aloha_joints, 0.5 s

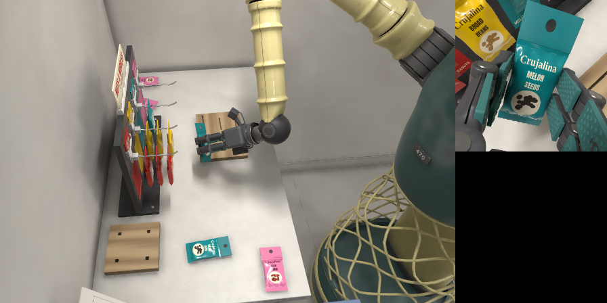R joints 128 33 23 134 34 79 9, 679 -304 117, 73 -44 -53, -68 -44 -58, 47. Torso joints 606. Base. Camera 836 439 951, -19 -63 -75, -96 28 0
[2.229, 0.568, 0.402, 2.334, 0.598, 1.373, 0.152, 0.42, 0.606, 0.000, 0.000, 0.000]

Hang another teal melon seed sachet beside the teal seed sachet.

[2.244, 0.448, 0.069, 2.337, 0.103, 1.541, -0.015, 0.40, 0.605, 0.000, 0.000, 0.000]
